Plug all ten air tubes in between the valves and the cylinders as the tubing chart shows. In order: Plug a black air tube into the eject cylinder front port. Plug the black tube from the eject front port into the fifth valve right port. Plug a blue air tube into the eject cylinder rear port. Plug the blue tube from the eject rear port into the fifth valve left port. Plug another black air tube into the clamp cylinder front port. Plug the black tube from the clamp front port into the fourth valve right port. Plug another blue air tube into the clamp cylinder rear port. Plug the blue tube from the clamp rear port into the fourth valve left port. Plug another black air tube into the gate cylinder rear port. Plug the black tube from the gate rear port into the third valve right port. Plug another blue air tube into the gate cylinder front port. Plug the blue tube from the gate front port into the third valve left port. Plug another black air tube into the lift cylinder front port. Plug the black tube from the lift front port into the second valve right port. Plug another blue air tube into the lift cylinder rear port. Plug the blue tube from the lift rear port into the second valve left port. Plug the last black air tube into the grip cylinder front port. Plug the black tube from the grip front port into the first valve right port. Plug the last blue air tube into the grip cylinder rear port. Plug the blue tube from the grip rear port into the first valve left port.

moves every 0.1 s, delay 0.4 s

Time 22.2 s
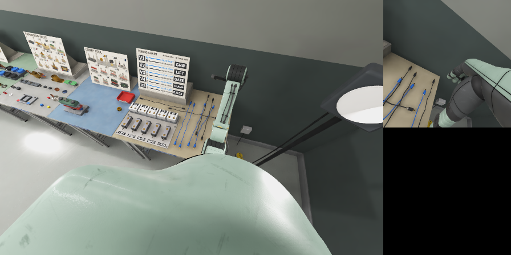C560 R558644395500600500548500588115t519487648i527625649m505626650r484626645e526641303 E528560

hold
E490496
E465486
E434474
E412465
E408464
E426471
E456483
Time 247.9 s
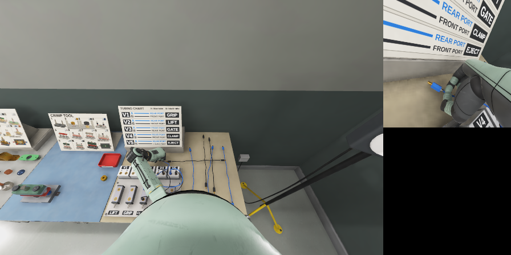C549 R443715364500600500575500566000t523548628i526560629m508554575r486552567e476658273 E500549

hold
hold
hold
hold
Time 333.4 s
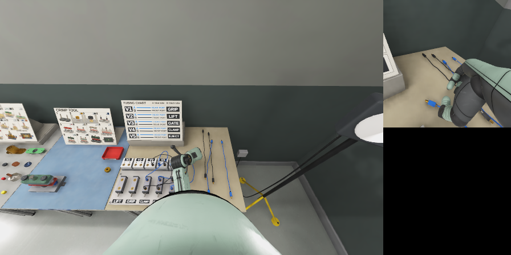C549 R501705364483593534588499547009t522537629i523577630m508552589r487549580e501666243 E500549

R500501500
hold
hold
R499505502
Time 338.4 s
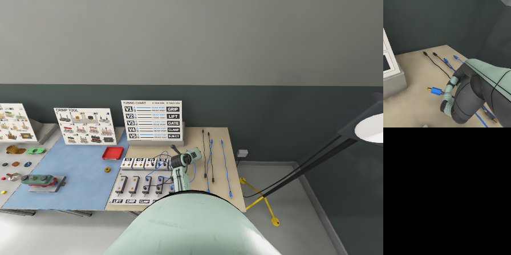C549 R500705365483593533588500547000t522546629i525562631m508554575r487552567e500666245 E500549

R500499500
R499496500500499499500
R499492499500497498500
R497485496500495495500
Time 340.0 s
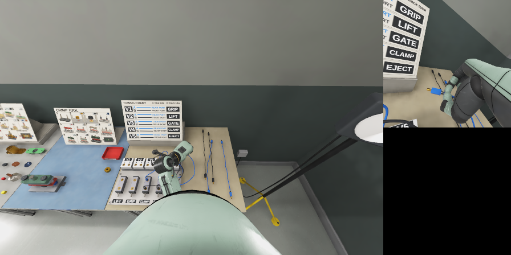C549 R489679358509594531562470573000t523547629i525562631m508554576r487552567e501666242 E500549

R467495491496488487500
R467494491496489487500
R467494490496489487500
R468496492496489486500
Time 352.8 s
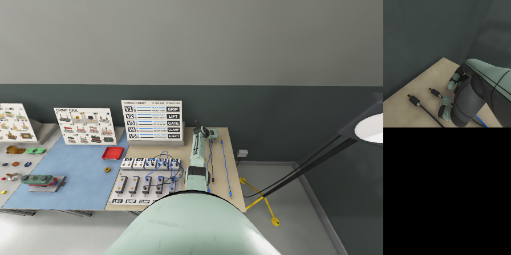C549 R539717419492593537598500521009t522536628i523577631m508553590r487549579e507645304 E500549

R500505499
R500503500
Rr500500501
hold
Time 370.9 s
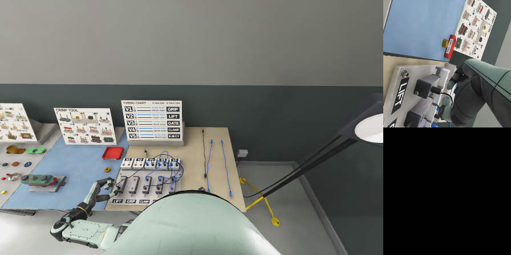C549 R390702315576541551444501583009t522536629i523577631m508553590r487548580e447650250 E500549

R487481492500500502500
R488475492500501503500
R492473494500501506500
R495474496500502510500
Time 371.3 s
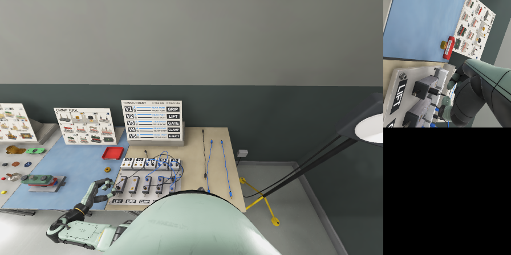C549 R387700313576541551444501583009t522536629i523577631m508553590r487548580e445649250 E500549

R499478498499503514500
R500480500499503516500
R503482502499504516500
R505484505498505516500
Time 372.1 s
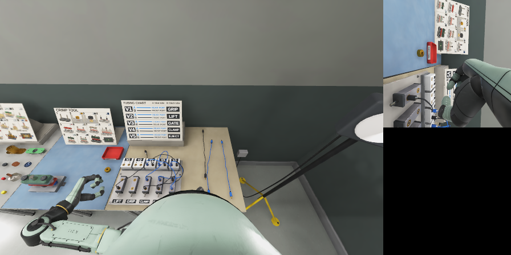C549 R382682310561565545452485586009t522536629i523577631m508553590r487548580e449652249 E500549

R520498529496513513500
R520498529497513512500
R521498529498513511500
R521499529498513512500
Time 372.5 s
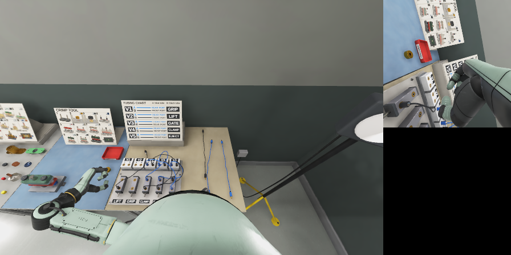C549 R388679318551579534469480593009t522536629i523577631m508553590r487548580e454654252 E500549

R522499530497513512500
R522499530497514511500
R521498530498514510500
R522498530498514510500
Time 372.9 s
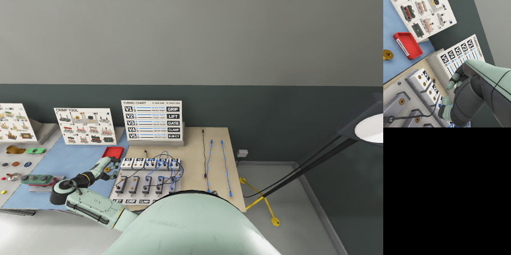C549 R397679330540589520492481598009t522536629i523577631m508553590r487548580e457655259 E500549

R523498530498515510500
R522498530498515510500
R520498528498513509500
R518499524498511507500
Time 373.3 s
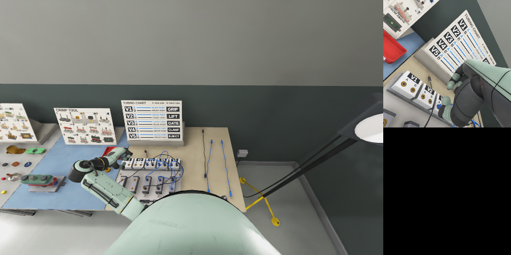C549 R406679343527596509516486598009t522536629i523577631m508553590r487548580e460655265 E500549

R512499517499508505500
R507499510500505503500
R503499504
hold
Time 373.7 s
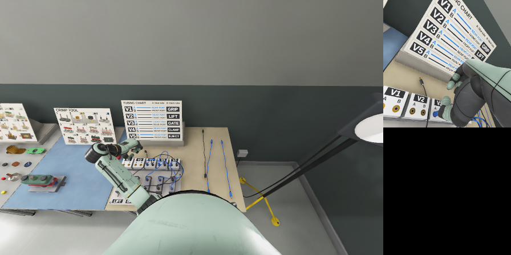C549 R415678356513599501538494592009t522536629i523577631m508553590r487548580e462653273 E500549

hold
hold
B504500500
R501500500 B515500500
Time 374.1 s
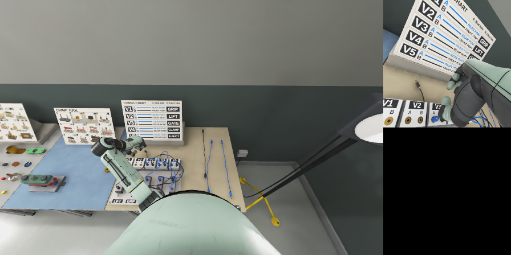C549 R418678360509600500544496590009t522536629i523577631m508553590r487548580e463652277 E500549

B527500500
B534500500
B531500500
B519500500
hold
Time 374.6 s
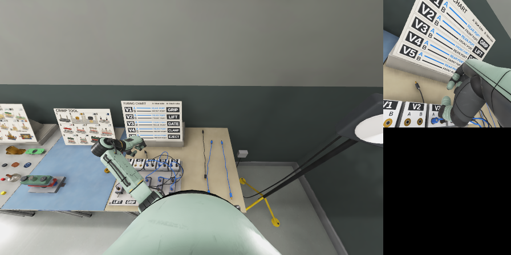C548 R418677360510600500544496590009t522536629i523577631m508553590r487548580e463652278 E500549

hold
hold
hold
hold
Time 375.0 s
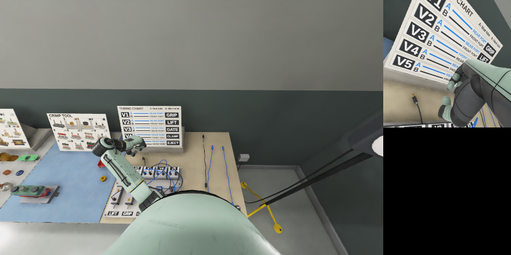C549 R418679358510600499544497590009t522536629i523577631m508553590r487548580e463652274 E500549

hold
hold
hold
hold
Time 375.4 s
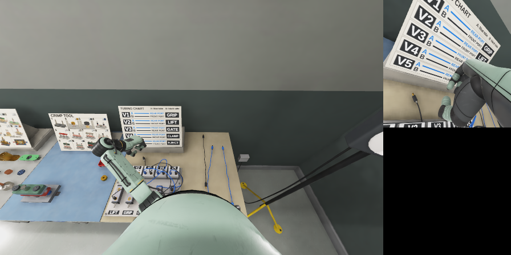C548 R418678360510600500544496590009t522536629i523577631m508553590r487548580e463652277 E500549

hold
R500502501500502501500
R500503500500504502500
R500506499500507503500
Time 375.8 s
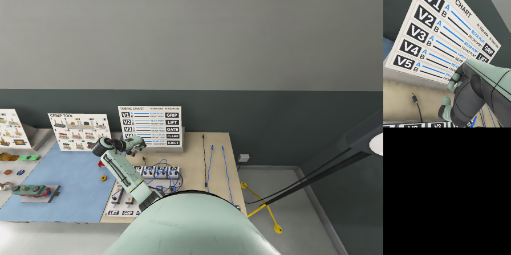C548 R418678360510600500544496590009t522536629i523577631m508553590r487548580e463652277 E500549

R500510499500511504500
R500514500500514504500
R499515500500515505500
R499515500500516505500
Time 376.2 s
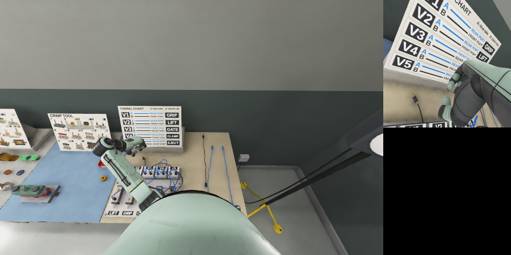C549 R418679360508600500547497588009t522536629i523577631m508553590r487548580e463652277 E500549

R500515500500516504500
R500515500501516503500
R500515500501517502500
R499515500500517501500
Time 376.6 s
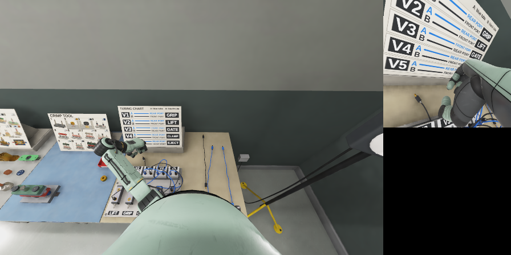C549 R417684359501600499563500577009t522536629i523577631m508553590r487548580e462651278 E500549

R499515500500516500500
R500517500500515499500
R499519501500513498500
R499523501500509498500
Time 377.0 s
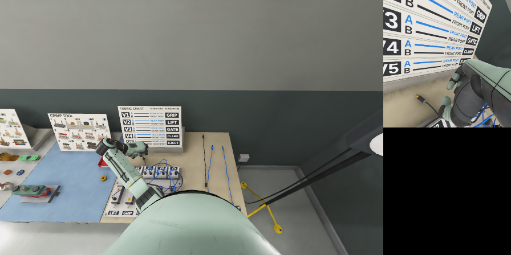C549 R417691359496600500581503559009t522536629i523577631m508553590r487548580e459649281 E500549

R499526500500505499500
R500527500499503499500
R501525500
R501518500
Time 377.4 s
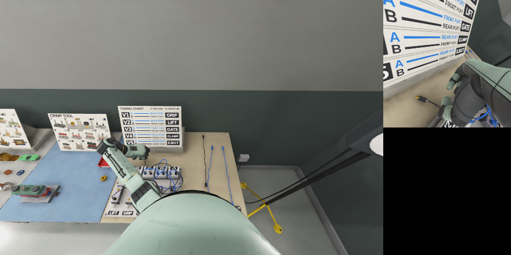C549 R416699360498600501592502538009t522536629i523577631m508553590r487548580e454644285 E500549

R500510500500500500500
R500504500
hold
hold
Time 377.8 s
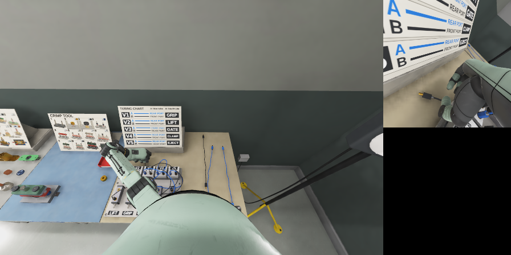C549 R417711360500600500594500533009t522536629i523577631m508553590r487548580e452641288 E500549

hold
R499505501
R498511502501500501500
R498513502500501500500
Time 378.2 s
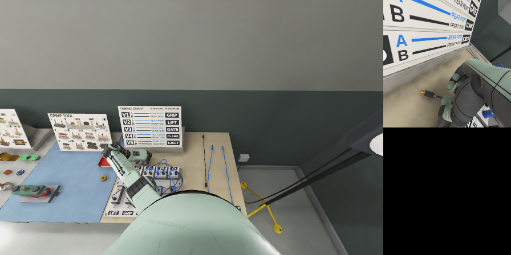C549 R417714360500600500595500533009t522536629i523577631m508553590r487548580e451641288 E500549

R498513501498501498500
R498511501
R500509500500500500500
R500506499
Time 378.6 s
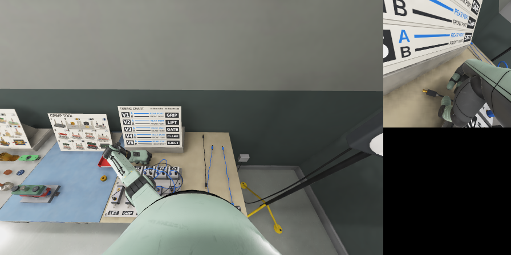C549 R416717360499600501595500533009t522536629i523577631m508553590r487548580e451640289 E500549

R500503500
hold
hold
R500500500
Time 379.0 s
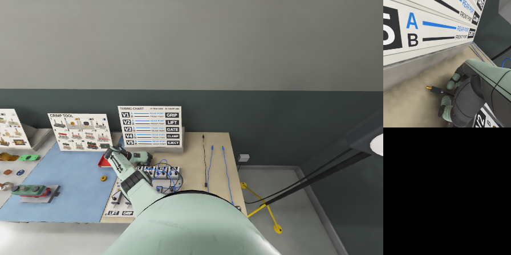C549 R416722360501600499595499532009t522536629i523577631m508553590r487548580e447635292 E500549

hold
Rt500501500i500498500
Rt500504500i501495500
Ri501495500
Ri501495500
Ri500495500
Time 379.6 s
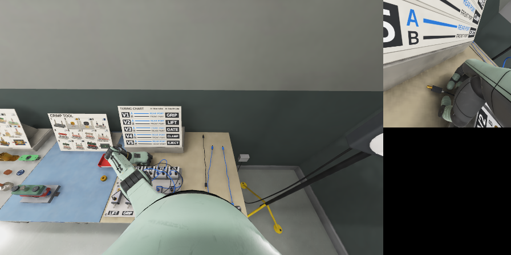C549 R416723360501600499595499532009t522536629i523577631m508553590r487548580e446634293 E500549

Rt500501500i500495500
Rt500502500i500495500
Rt500504500i501494500
Rt500504500i501494499
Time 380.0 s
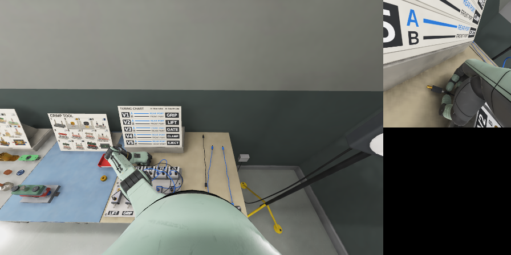C549 R416723360501600499595499532003t522540629i524571631m508552589r487548580e446634293 E500549

Rt500504500i501494499
Rt500504500i501495498
Rt500505499
Rt500501499i500499499
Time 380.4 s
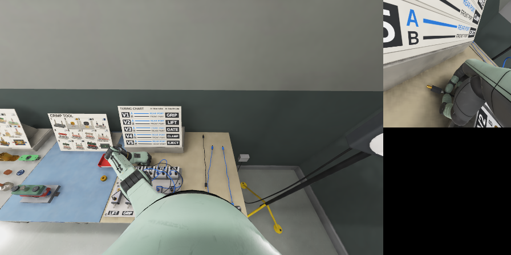C549 R416723360501600499595499532000t522543629i525565631m508552589r487548580e446634293 E500549

Rt501509495i502491494m500500498r500500498
Rt502517490i503483489m500500496r500500496
Rt503523486i504478484
Rm500500496r500500496
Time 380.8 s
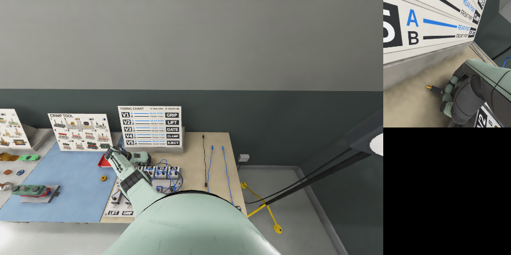C549 R416723360501600499595499532000t522545629i525563632m508552589r487548580e446634293 E500549

Rt504519489i504482487m500500496r500500497
Rt503515492i503485490m500500496r500500497
Rt502511495i502489493m500500496r500501497
Rt502509496i502491494m500500496r500501497
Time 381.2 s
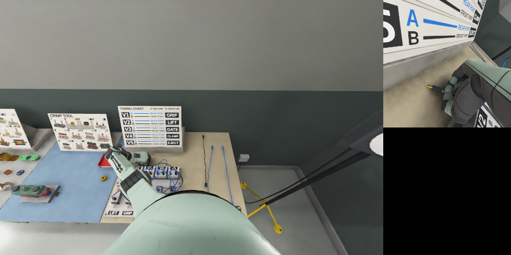C549 R416723360501600499595499532000t522549627i526559629m508552586r487549576e446634293 E500549

Rr500501497
Rm500500497r500501497
R500498500m500501497r500501497
R500494500
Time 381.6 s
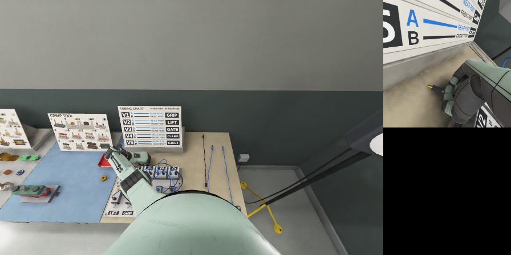C549 R416723360501600499595499532000t521548628i526560630m508553581r487549572e446634293 E500549

R500490500499500499500r500501498
R500486500500500500500
R500481500502500502500
R501478499502500502500t503511495i503489493
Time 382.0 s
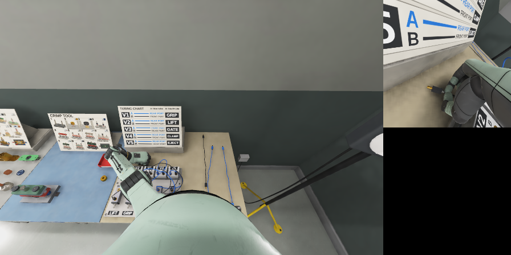C549 R416722360501600499595499532000t521548628i525560630m508553577r486550568e447635292 E500549

R501474500t503513493i503487491
R500473500499500499500t503515492i503485489
R500480500t504517490i504483487
R500488500499500499500t504519489i504481486
